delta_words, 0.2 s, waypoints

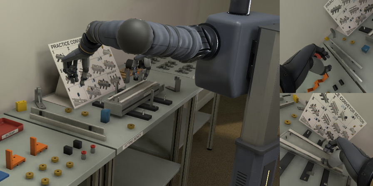R 43 540 1752, -2 100 -1, -87 -1 50, 25, tips 15 27 125, 23 67 125, 6 66 126, -10 40 66, -21 39 59. L -188 460 1392, 0 100 0, 76 0 -65, 24, tips 15 -27 124, 24 -66 125, 6 -66 126, -10 -40 66, -22 -39 60. Base. Camera 684, 2 33 94, 100 -7 0

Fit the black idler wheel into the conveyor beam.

R right 0 close 1t500499500i500500500m500500500r500500500l500500500 L right 0t500500500m500500500r500500500l500500500 B515500493
